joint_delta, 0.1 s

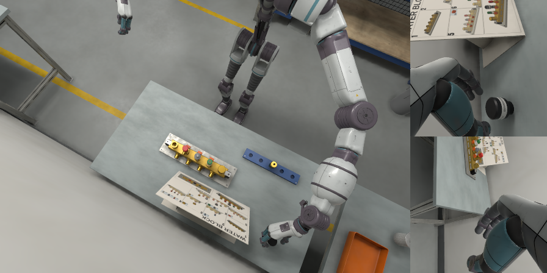R joints -21 51 54 123 84 -77 -63, 417 -596 268, 40 -29 -87, 58 82 -1, 48, tips 22 24 153, 30 92 155, 6 92 154. L joints 70 55 -68 51 109 -35 -90, 863 634 88, 46 34 -82, -59 81 0, 56, tips 21 -20 153, 33 -96 154, 9 -96 154. Torso joints 560. Camera 925 260 1219, -26 -15 -95, -56 83 2

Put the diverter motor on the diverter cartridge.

R500500500500500500500500t500500500i500500500 L494498503496502502494501t500500500i500500500m500501500
